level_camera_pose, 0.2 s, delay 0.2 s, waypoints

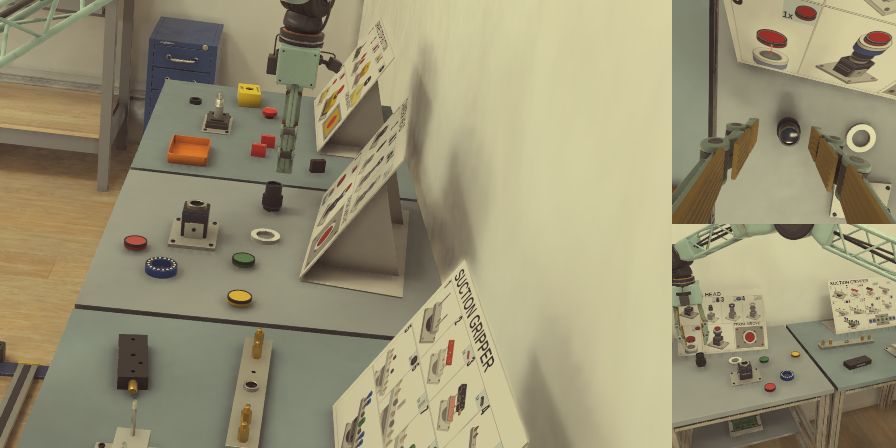R -3 734 1999, -1 100 -2, -1 -2 -100, 70. Camera 856, 6 40 91, 99 -14 0
R499683750499600498499498400070

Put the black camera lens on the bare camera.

R500685750500600500499500400070
